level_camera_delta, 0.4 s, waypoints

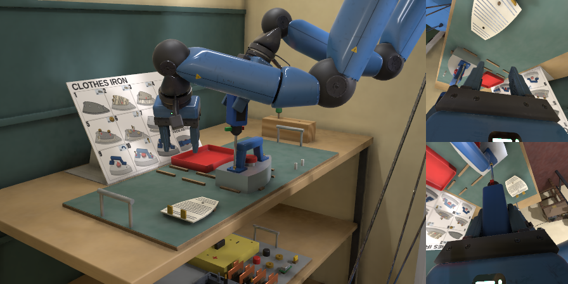R 52 195 1101, -47 86 -21, 43 1 -90, 46. L -71 272 1001, 5 90 43, -99 0 11, 55. Base. Camera 427, 0 26 97, 100 -1 0

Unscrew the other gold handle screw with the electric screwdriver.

R500506500500500498490 L499501501500500500500 B500500500
